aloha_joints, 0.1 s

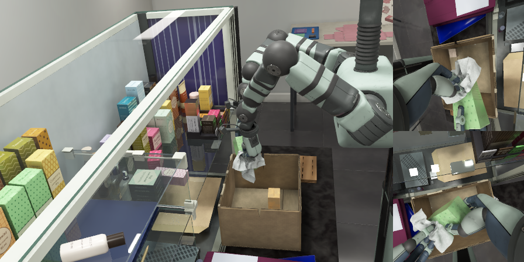R joints 108 32 70 109 59 -10 52, 447 -47 339, -22 73 -65, 41 -53 -74, 38, tips 13 15 104, 18 66 105, 3 66 105, -11 66 102. L joints 135 4 35 113 17 -24 150, 439 14 338, 40 -59 -70, 57 -44 69, 0, tips 8 -38 103, 18 -39 105, 3 -45 108, -10 -38 102. Torso joints 824. Base. Camera 269 1230 1093, 24 -85 -46, -97 -21 -11
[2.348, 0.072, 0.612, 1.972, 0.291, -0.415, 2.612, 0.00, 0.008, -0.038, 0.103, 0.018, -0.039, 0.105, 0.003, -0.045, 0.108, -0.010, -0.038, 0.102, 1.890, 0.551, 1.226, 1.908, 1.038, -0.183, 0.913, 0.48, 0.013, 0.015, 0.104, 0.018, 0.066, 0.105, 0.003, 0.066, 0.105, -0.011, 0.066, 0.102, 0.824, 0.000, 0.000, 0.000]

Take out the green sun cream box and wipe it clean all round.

[2.374, 0.065, 0.637, 1.945, 0.300, -0.463, 2.629, 0.00, 0.016, -0.064, 0.089, 0.015, -0.024, 0.096, 0.004, -0.029, 0.099, -0.010, -0.038, 0.102, 1.889, 0.553, 1.228, 1.908, 1.035, -0.186, 0.912, 0.30, 0.015, 0.046, 0.094, 0.017, 0.046, 0.101, 0.004, 0.054, 0.102, -0.010, 0.062, 0.102, 0.824, 0.000, 0.000, 0.000]
